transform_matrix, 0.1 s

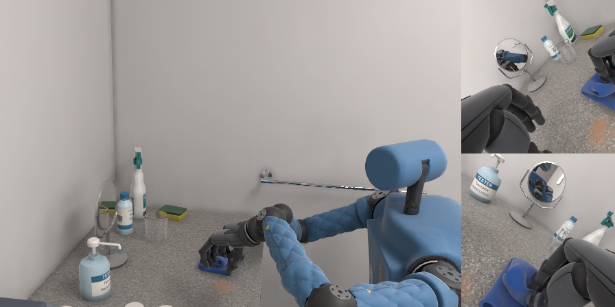R 593 -109 42, 30 -2 -95, 92 -23 30, 1, tips 16 35 123, 24 52 125, 6 52 126, -13 48 121. L 587 86 119, 19 -9 -98, -89 41 -21, 36, tips 17 -21 123, 26 -73 125, 6 -73 125, -15 -73 121. Camera 484 1166 737, 8 -96 -28, -99 -10 5
right matrix: 0.231 0.924 0.305 0.593 0.972 -0.235 -0.024 -0.109 0.049 0.302 -0.952 0.042; gripper: 0.001; thumb: 0.016 0.035 0.123; index: 0.024 0.052 0.125; middle: 0.006 0.052 0.126; ring: -0.013 0.048 0.121
left matrix: -0.420 -0.888 0.186 0.587 -0.908 0.411 -0.088 0.086 0.002 -0.206 -0.979 0.119; gripper: 0.036; thumb: 0.017 -0.021 0.123; index: 0.026 -0.073 0.125; middle: 0.006 -0.073 0.125; ring: -0.015 -0.073 0.121

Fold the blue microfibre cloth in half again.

right matrix: 0.231 0.924 0.305 0.593 0.972 -0.234 -0.025 -0.109 0.049 0.302 -0.952 0.041; gripper: 0.000; thumb: 0.018 0.038 0.121; index: 0.024 0.057 0.124; middle: 0.006 0.060 0.125; ring: -0.014 0.061 0.121
left matrix: -0.420 -0.888 0.186 0.587 -0.908 0.410 -0.088 0.086 0.002 -0.206 -0.979 0.119; middle: 0.006 -0.073 0.124; ring: -0.015 -0.072 0.121
